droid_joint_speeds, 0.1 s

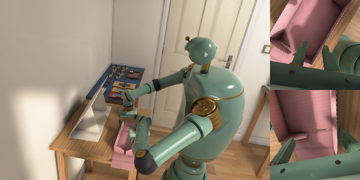R joints 56 29 -67 97 100 -112 3, 430 -110 54, -11 10 -99, 99 6 -10, 98. L joints 66 40 -92 125 69 -74 39, 362 55 85, 18 -39 -91, -94 -33 -4, 35. Torso joints 339. Base. Camera 291 999 910, 10 -88 -46, -98 -15 9

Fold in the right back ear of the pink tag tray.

[0.00, 0.00, 0.00, 0.00, 0.00, 0.00, 0.00, 0.11, -0.41, 0.04, 0.19, 0.16, -0.82, -0.48, 1.56, 0.68, 0.000, 0.000, 0.000, 0.00]
